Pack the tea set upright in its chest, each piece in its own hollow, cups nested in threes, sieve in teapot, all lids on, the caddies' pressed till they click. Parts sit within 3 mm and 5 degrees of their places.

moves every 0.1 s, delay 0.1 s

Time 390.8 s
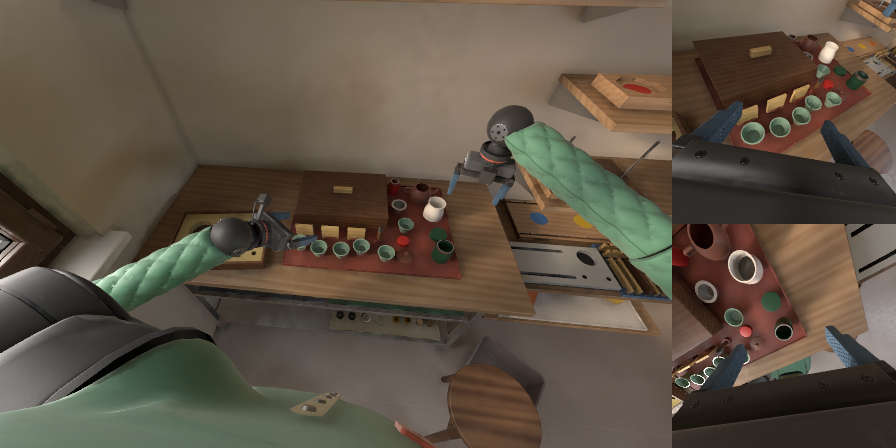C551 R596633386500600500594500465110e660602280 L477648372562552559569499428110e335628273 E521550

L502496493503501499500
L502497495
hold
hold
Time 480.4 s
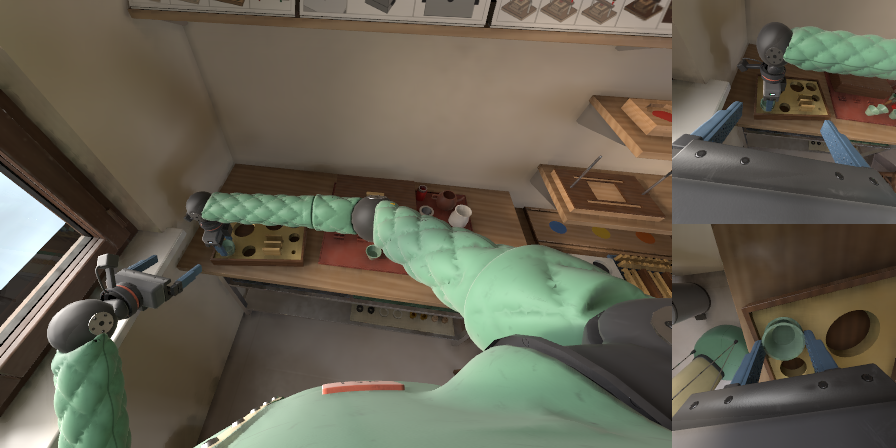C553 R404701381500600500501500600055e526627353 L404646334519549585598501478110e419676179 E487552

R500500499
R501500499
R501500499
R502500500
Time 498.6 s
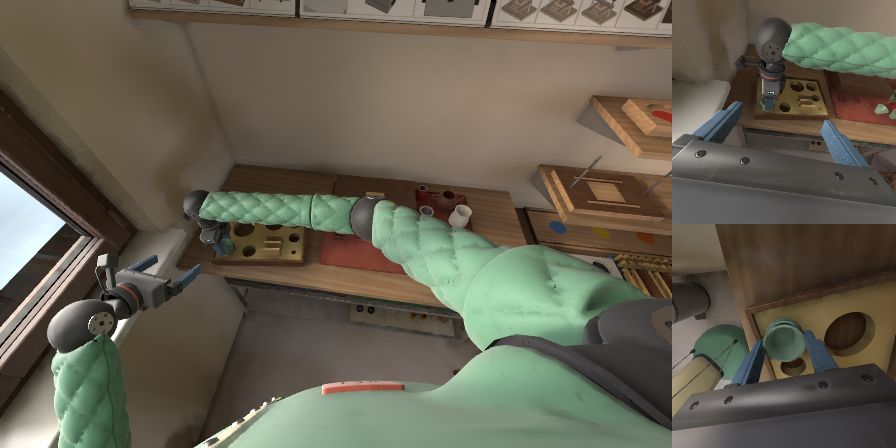C553 R404700381500600500500500600055e525627353 L404646334519549585598501478110e419676178 E487552

hold
R500500499
hold
R502498499
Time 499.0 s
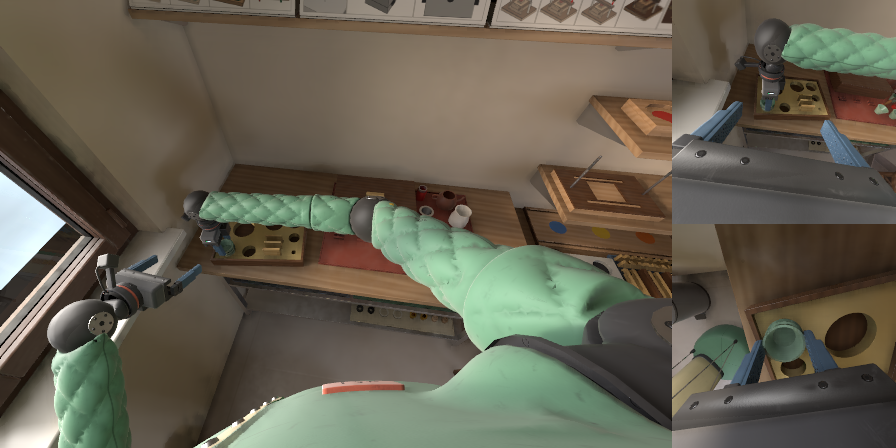C553 R403700381500600500500500600055e525627353 L404646334519549585598501478110e419676179 E487552

hold
hold
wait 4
R501498500
hold
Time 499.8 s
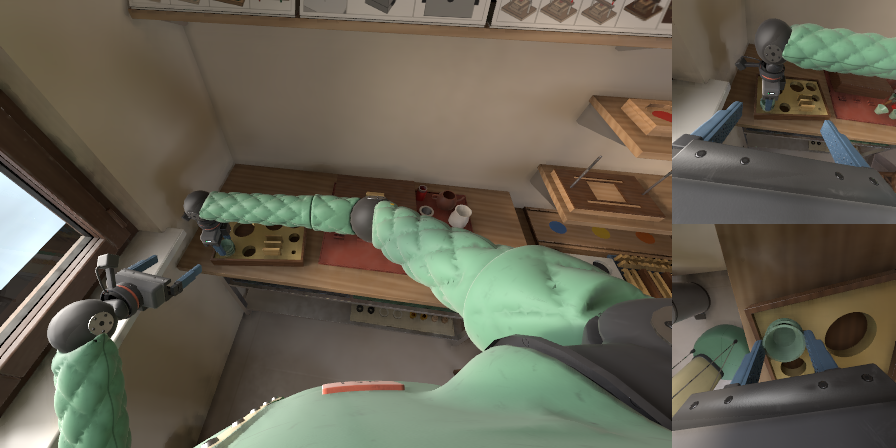C553 R404700381500600500500500600055e525627353 L404646334519549585598501478110e419676178 E487552

hold
hold
R501498499500500500514
R501498499500500500507
hold
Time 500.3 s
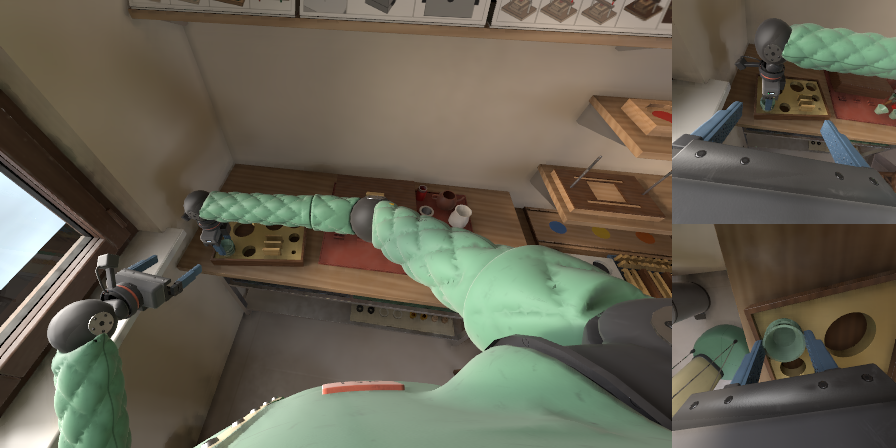C553 R403700381500600500500500600067e525627353 L404646334519549585598501478110e419676178 E487552

R501499499500500500496
hold
hold
hold
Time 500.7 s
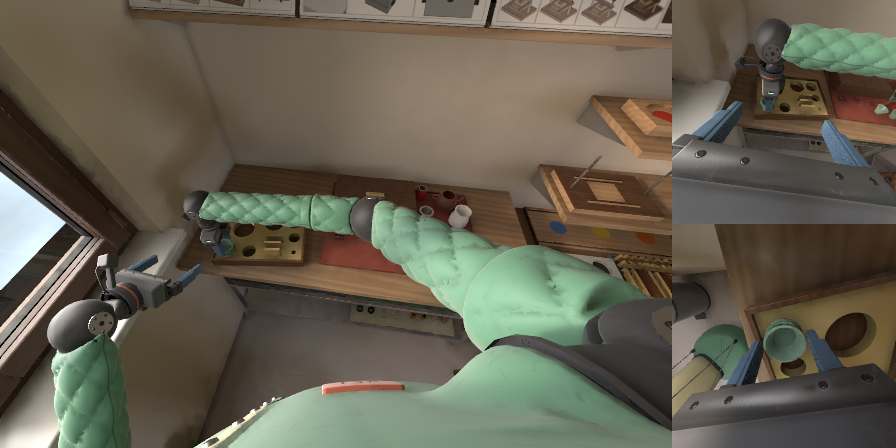C553 R403700381500600500500500600062e525627353 L404646334519549585598501478110e419676178 E487552

hold
R501498499500500500503
R501498499500500500503
R501498499500500501497
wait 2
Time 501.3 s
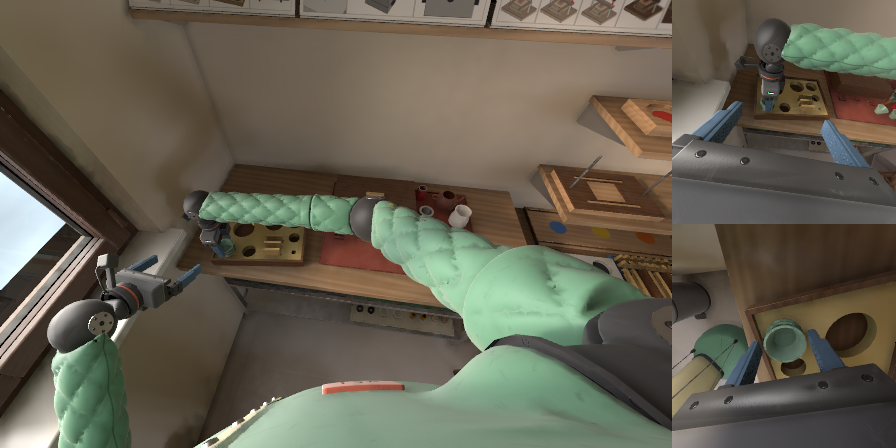C553 R403700381500600500500500600063e525627353 L404646334519549585598501478110e420676178 E487552

hold
R501495499
R501490499
R501482500
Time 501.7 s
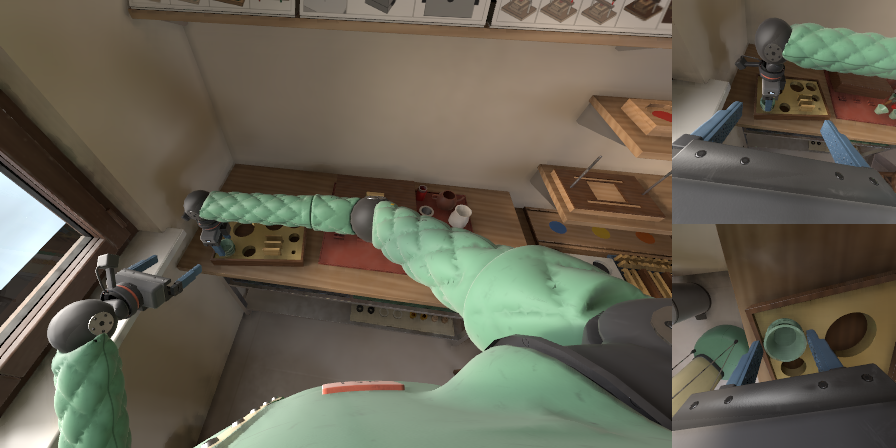C553 R403699381499600500500500600062e525627353 L404646334519549585598501478110e419676178 E487552

R502475500
R508467500
R516464500
R530469500
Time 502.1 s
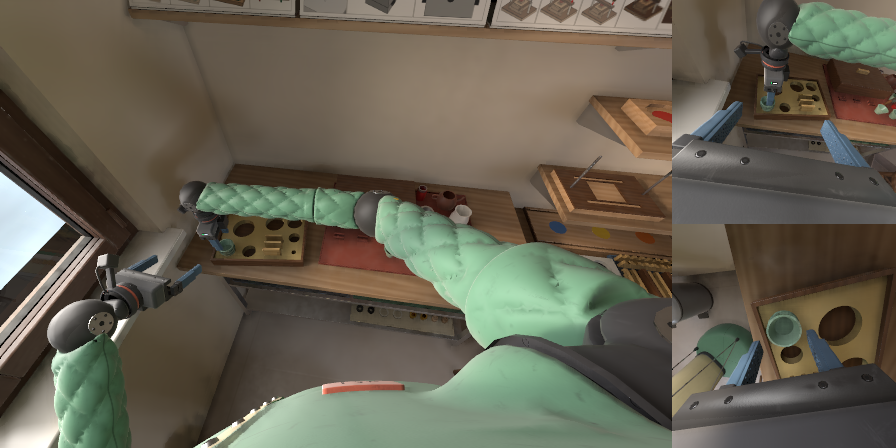C553 R406687381499600500500500600062e530624356 L404646334519549585598501478110e420676178 E487552

R542478498
R552488498e547500509
R554494498499500499504
R555497499
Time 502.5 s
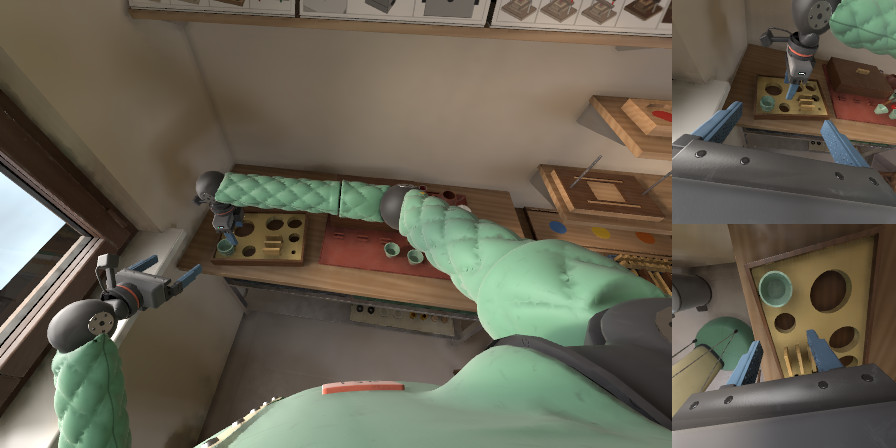C553 R422681381499600501500499600062e544624359 L404645334519549585598501478110e419676178 E487552

R553499499
R553500500
R553500501
R553499500
